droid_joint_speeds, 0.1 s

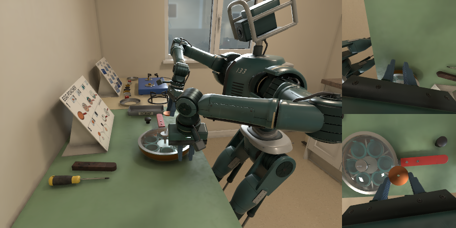R joints 115 31 -110 123 -89 72 -99, 393 -80 132, 24 3 -97, 15 -99 1, 49. L joints 116 74 -114 111 -70 80 -61, 399 309 134, -2 -26 -97, 100 -9 0, 22. Torso joints 379. Base. Camera 522 859 514, -13 -91 -38, -99 14 0

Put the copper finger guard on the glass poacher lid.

[-0.19, -0.86, 0.23, -0.86, 0.15, 0.07, -0.26, 0.64, 0.00, 0.00, 0.00, 0.00, 0.00, 0.00, 0.00, 0.80, 0.000, 0.000, 0.000, 0.00]
